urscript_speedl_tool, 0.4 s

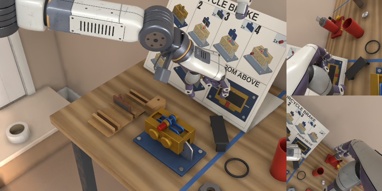R 177 235 503, 0 100 0, 68 0 74, 96, tips 15 -12 123, 21 106 124, 4 106 125, -13 107 122, -28 104 102. L 142 535 629, 11 97 22, -98 8 16, 38, tips 15 -10 124, 15 -83 126, 6 -43 74, -10 -40 66, -22 -39 59. Camera 1554, -1 65 76, 100 2 0

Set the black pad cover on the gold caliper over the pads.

speedl(in_tool([0.000, 0.000, 0.000, 0.00, 0.00, 0.00]), a=5) # right
rq_move(0) # right
set_thumb([0.000, 0.000, 0.000]) # right
set_index([0.000, 0.000, 0.000]) # right
set_middle([0.000, 0.000, 0.000]) # right
set_ring([0.000, 0.000, 0.000]) # right
set_little([0.000, 0.000, 0.000]) # right
speedl(in_tool([-0.017, -0.043, 0.077, -0.18, 0.39, -0.27]), a=5) # left
rq_move(155) # left
set_thumb([0.000, 0.000, 0.000]) # left
set_index([0.000, 0.000, 0.000]) # left
set_middle([0.000, 0.000, 0.000]) # left
set_ring([0.000, 0.000, 0.000]) # left
set_little([0.000, 0.000, 0.000]) # left
